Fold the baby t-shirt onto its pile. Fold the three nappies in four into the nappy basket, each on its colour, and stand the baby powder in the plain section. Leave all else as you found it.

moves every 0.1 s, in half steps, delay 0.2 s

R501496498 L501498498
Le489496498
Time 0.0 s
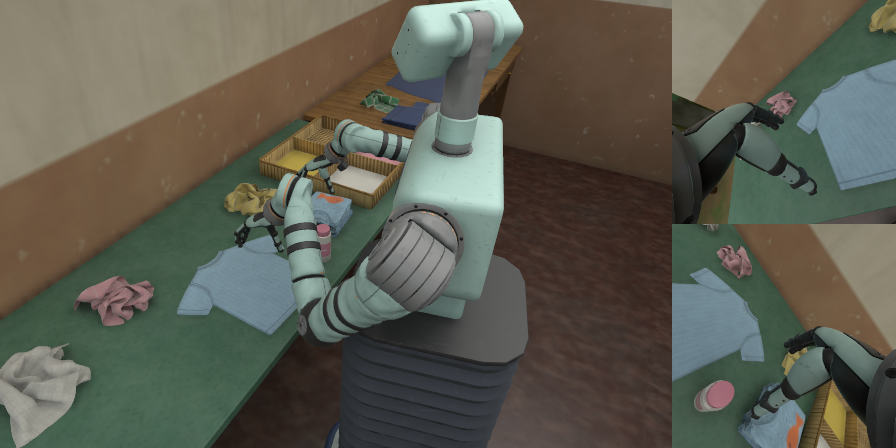C537 R487690551501600499403501525081t513490603i518589604m503589605e581662547 L455685478499600500597500474081t513510603i518411604m503411605e495674407

L502496497e475492490
L501496496e469488489
Le480492494
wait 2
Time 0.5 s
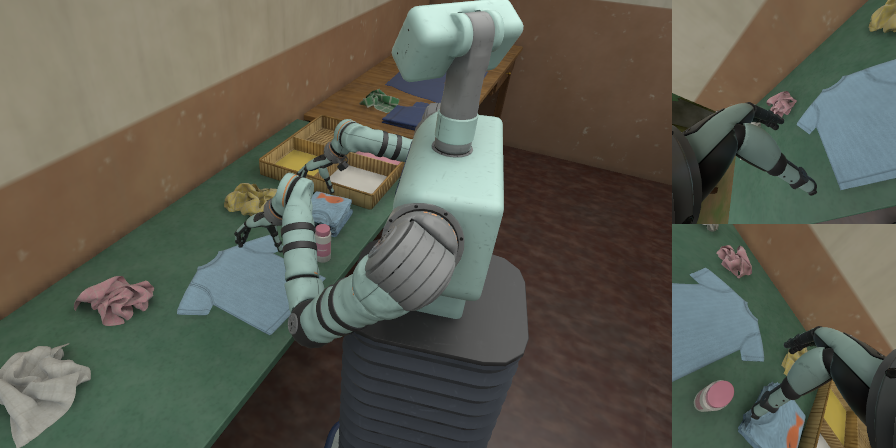C537 R487690551501600499403501525081t513490603i518589604m503589605e581662547 L455685478499600499597501474081t513510603i518411604m503411605e491673405

hold
B503497496
B512490485
B523480471
R493504507 B533471460
B539466452
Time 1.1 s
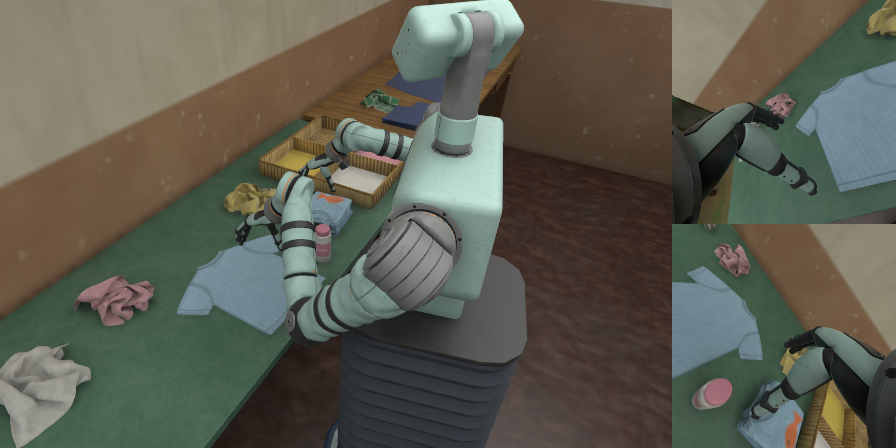C537 R488689553500600500404500527081t513490603i518589604m503589605e581662549 L456685481499600500596501472081t513510603i518411604m503411605e488672408

B540465450
B536467454
B529474463
B519484477
hold
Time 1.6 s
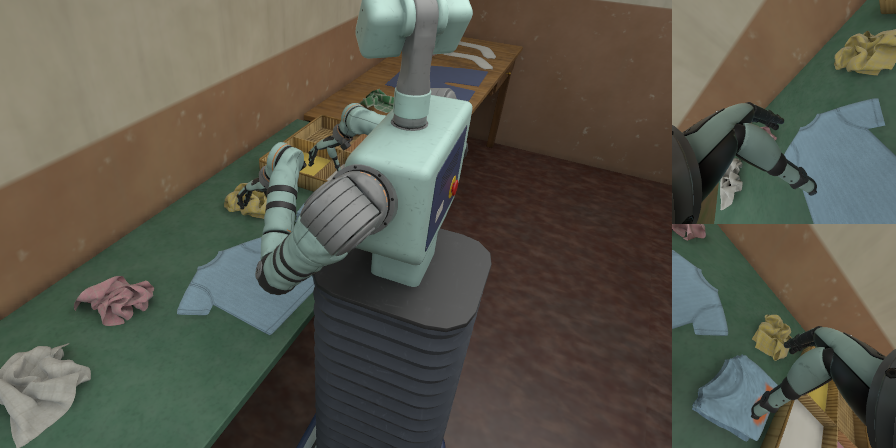C537 R494691587501600498410502543081t513490603i518589604m503589605e587662564 L449686522500600499590500456081t513510603i518411604m503411605e471672441

hold
hold
hold
hold
hold
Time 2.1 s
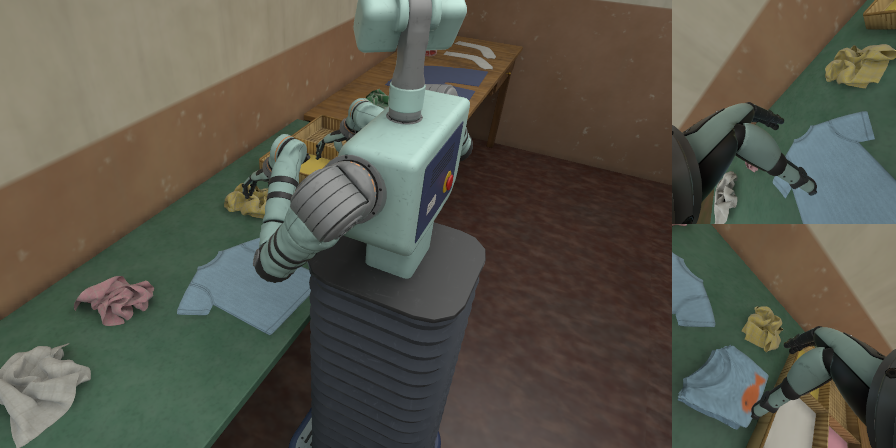C537 R498689591500600500412500547081t513490603i518589604m503589605e589662567 L451685528499600500588501453081t513510603i518411604m503411605e468673449

hold
hold
hold
hold
R494498477500492500500t500503501i500497501m500496500 L492500490500508500500t500497501i500503501m500504500
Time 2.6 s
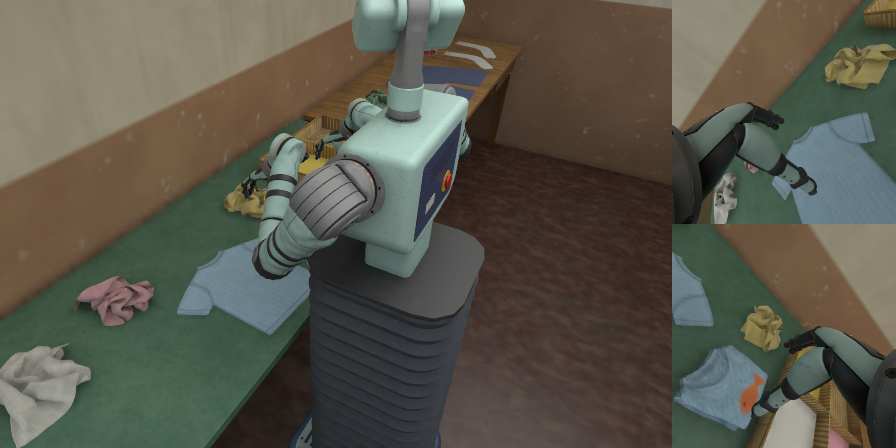C537 R497691593500600499412501547081t513490603i518589604m503589605e588662567 L451686530500600499588500453081t513510603i518411604m503411605e468672449

R486502457500484500500t500509501i500491501m500491500 L484504484500516500500t500491501i500509501m500509500
R479502435500478500500t500512501i500489501m500488500 L475506476500524500500t500488501i500511501m500512500
R475502420500474500500t500512500i500488500m500488500 L470506470500530500500t500488500i500512500m500512500e435488446
R472502413500470500500t500511500i500490500m500488500 L466508465501532498500t500489500i500510500m500512500e431480438
R471502412500470500500t500511500i500489500m500488500 L464508464501532498500t500489500i500511500m500512500
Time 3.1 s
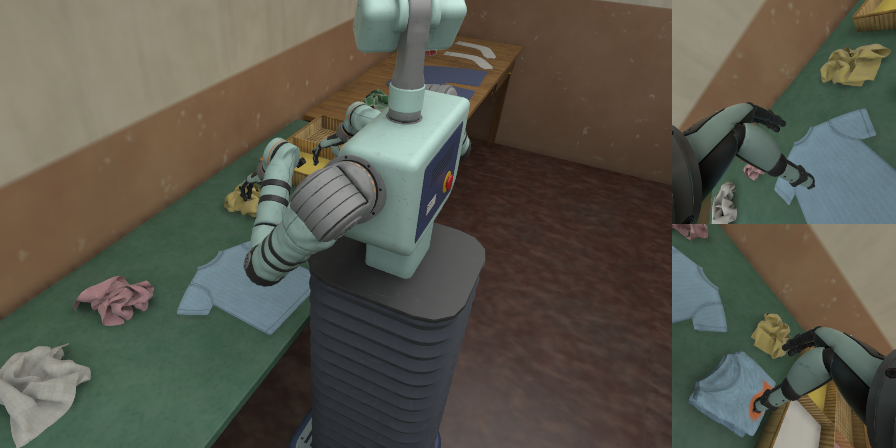C537 R495691584500600499407501537071t513497605i518581606m503582605e587663567 L448686526499600500582501443071t513503605i518419606m503418605e462673444

R471504412499470502500t500505500i500498500m500498500e471520492 L466508465500534500500t500495500i500502500m500502500
R474506414499468502500t501514499i500492499m500496499e470524491 L468510466500534500500t500486499i500508499m500504499
R477506414498468499500t500503500i500498500m500496500e467522492 L467510467501532498500t500497500i500502500m500504500
R475504413498470499500t500505500i500496500m500497500e461520493 L467508467501532498500t500495500i500504500m500503500
R473502411499470502500t501515497i500489498m500492499 L468508466500532500500t501485497i500511498m500508499
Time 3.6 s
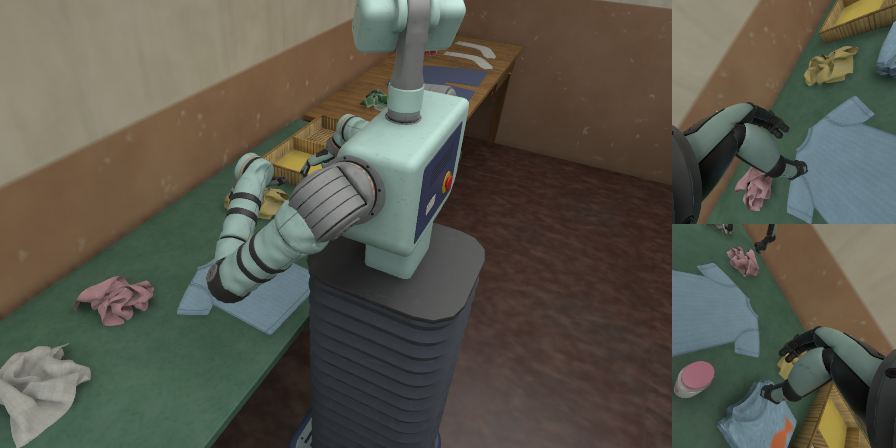C537 R487693560500600500400500509047t513511605i518570605m503570605e581668565 L438690517499600500561501420047t513489605i518430605m503430605e448668427

R473504411499470502500t500502500i500498500m500499500 L469510464500532500500t500498500i500502500m500501500
R475502413500470500500t500496500i500501500 L467508463501534498500t500504500i500499500
R474502414500470500500 L467508463501534498500
R472504413497470501500e444522479 L466508465500532500500
R472506413497470501500e442522475 L465510466500532500500
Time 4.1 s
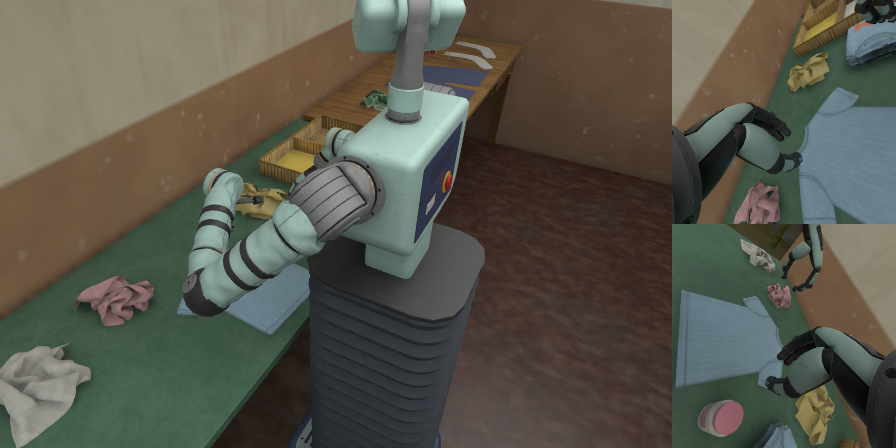C537 R480695537501600500402501481031t513519604i518563605m503564605e568674562 L430693508500600500533500406032t513481604i518437605m503436605e441662413

R473506411497470501500e441518477 L467510467500532500500t500501500
R474504414500470500500e439514475 L467508467500532500500
R473504416500470500500e439512473 L468508466500534500500
R473506416499470502500e437508472 L469508467500534500500
R471506415497470501500e437506469 L469508467500532500500
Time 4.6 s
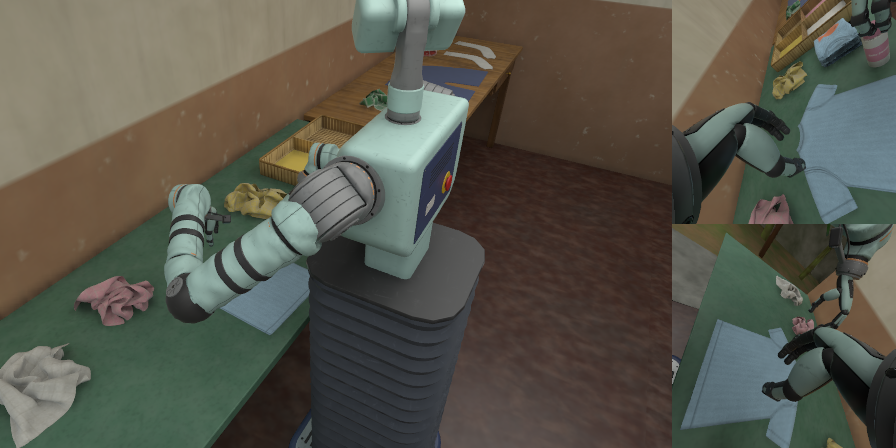C537 R472697513501600500411501454039t513513604i518565605m503565605e552679556 L420696499500600501503501400040t513487604i518435605m503435605e437656405

R471506415497470501500e434502465 L467508467500532500500
R474504414499470502500e436498463 L467508467500534500500
R475504415500470500500e435494468 L468508469500534500500
R475504415498470499500e423478486 L470506470499532502500
R477504417497470501500e415462500 L471506471499530502500
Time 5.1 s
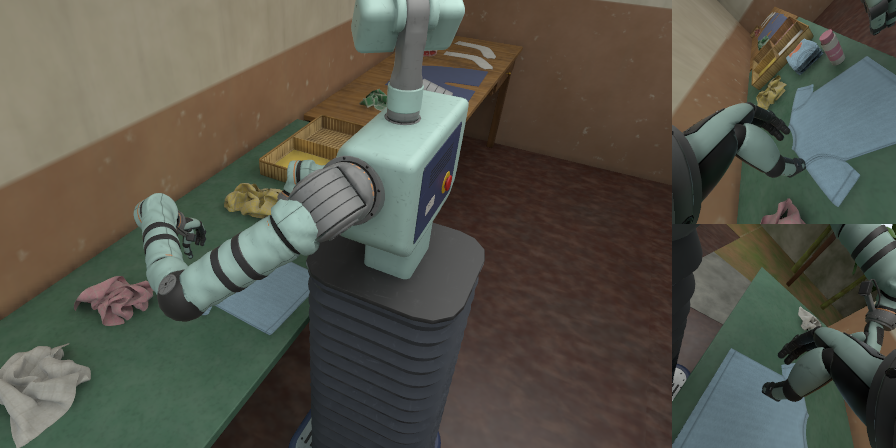C537 R464699489501600500428501430040t513513604i518565605m503565605e534680547 L411699490500600501471501404040t513487604i518435605m503435605e435653403

R482502434499478502500e434468494 L477504477500526500500
R486500457499486502500 L485502483500518500500
R496496478497492501500
R502496494 L503496499499502502500
hold
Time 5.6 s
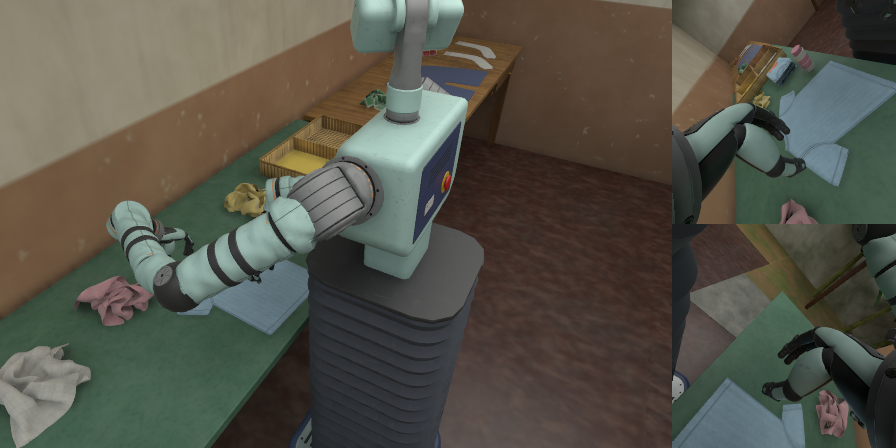C537 R458701470501600501446501416040t513513604i518565605m503565605e516674542 L403702483501600502448502415040t513487604i518435605m503435605e433650407

hold
hold
hold
R502496501 L503496499
R503494502 L504494501
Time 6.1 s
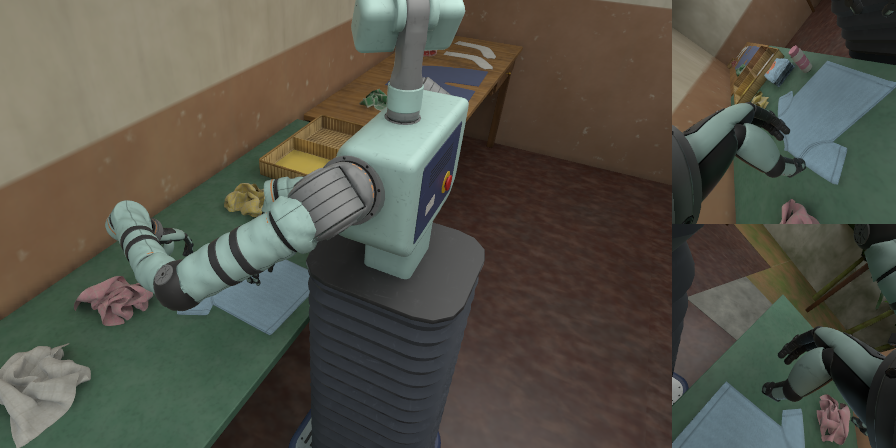C537 R458701469501600500448500415040t513513604i518565605m503565605e516674542 L403702483500600501447501415040t513487604i518435605m503435605e433650407

hold
hold
hold
R503502502e495500507 L504500501
R503514502e485500519 L504512501e499518502
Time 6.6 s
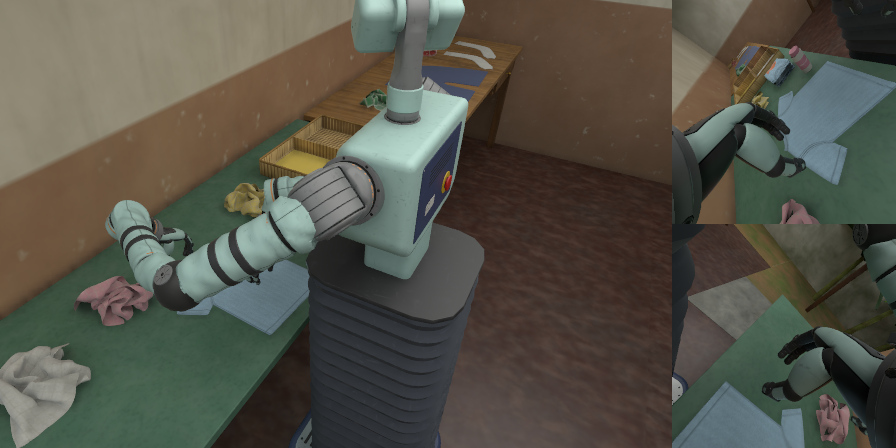C537 R458701469501600500448500415040t513513604i518565605m503565605e516673542 L404701483500600501447501415040t513487604i518435605m503435605e433650407

R502530501e478510526 L503530499e498534503
R502542501e476520525 L502542501498500499500e498546503
R502550501e479526524 L502550501e499552504
R502548501e482528519 L502546501e499550502
R503538499e483528515 L503538499e497544498
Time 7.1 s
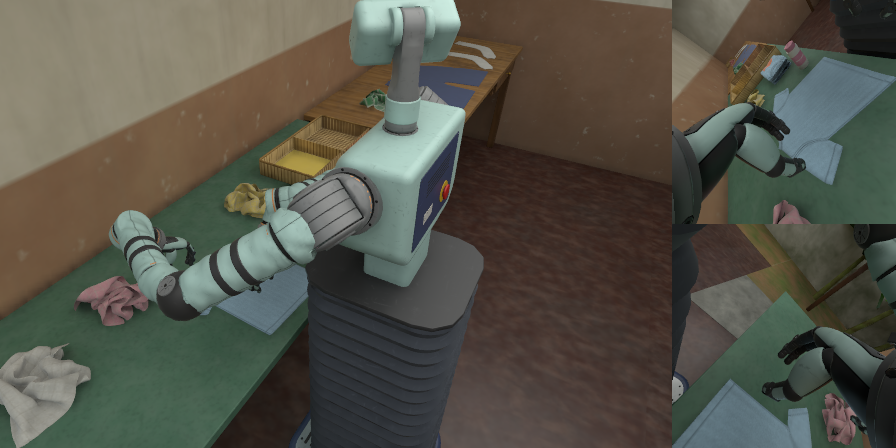C537 R458709469501600500447500415040t513513604i518565605m503565605e512676547 L404710482501600500447501415040t513487604i518435605m503435605e433657407

R504534501e484528513 L503534499e495542497
R504534501e484528513 L503534499e494542498
R502534501e481528514 L503534502e494542498
R502534501e478526514 L502532501e492542497
R503526499e475522515 L502524501e490538493
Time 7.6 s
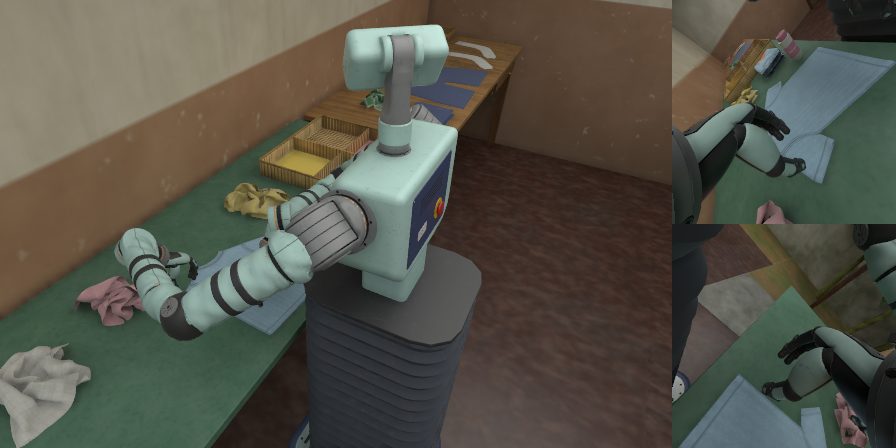C537 R458721469501600500447500415040t513513604i518565605m503565605e508684551 L404722482501600501447501415040t513487604i518435605m503435605e432670406

R502510501e478506514 L503510499e492522494
Re487494508 L503498499
hold
hold
hold
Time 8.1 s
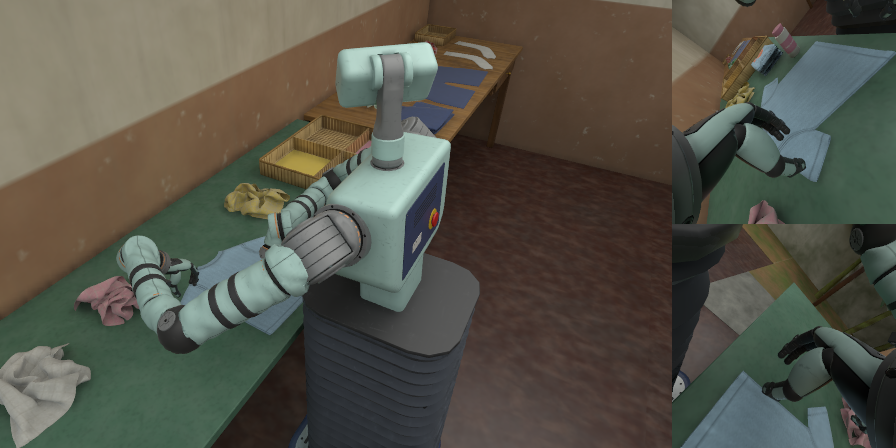C537 R457726469501600500448500415040t513513604i518565605m503565605e502688554 L403726483501600501447501415040t513487604i518435605m503435605e430677405

R503510502t500501500i500499500m500499500 L500510507t500499500i500501500m500501500
R505522503t500505500i500495500m500495500 L499522516m500501500
R508534506 L499534519502500501500t500491499i500505499m500503499
R510542507t500505500i500495500m500495500 L499542519501500503500t500498500i500502500m500502500
R507546505t500504500i500496500m500496500 L501544513t500494500i500504500m500502500
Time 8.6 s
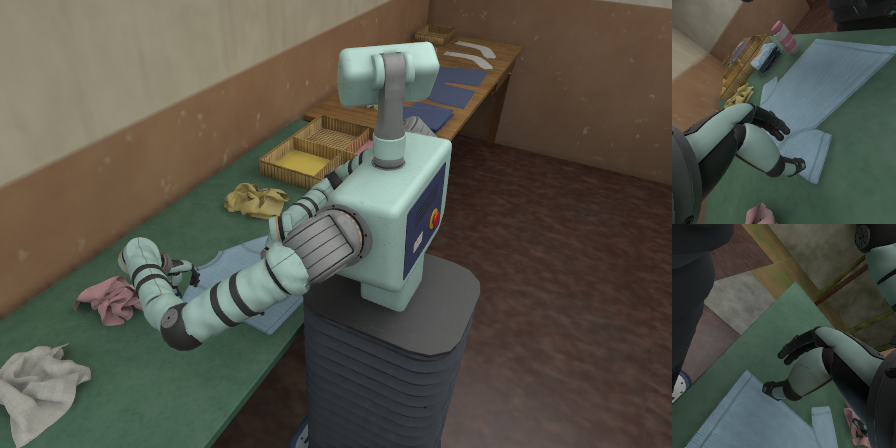C537 R458729469501600500448500415035t513515604i518563605m503563605e503688554 L403730485501600501447501415038t513486604i518435605m503435605e430678407

R505548503t500501500i500499500m500499500 L500544507t501486497i500510498m500506499
R503548502t500511498i500493499m500497499 L501546503t500499500i500501500m500501500
R501548503t499500500i500499500m500500501 L502544501t500504501
R501538503t500509498i500494499m500497499 L502534501m500498501
R503524499t500497501i500502501m500500501 L502524501
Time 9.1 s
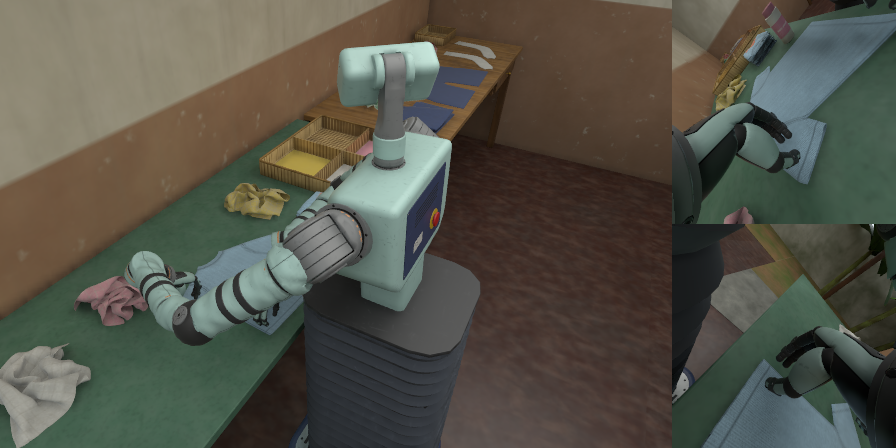C537 R459743471501600500448501415022t513522604i518557605m504558605e508693553 L403743487500600501447501415022t513476603i518443604m503440604e433683414

R503510499 L504512501
hold
hold
hold
R502500501
R502502501 L502500501
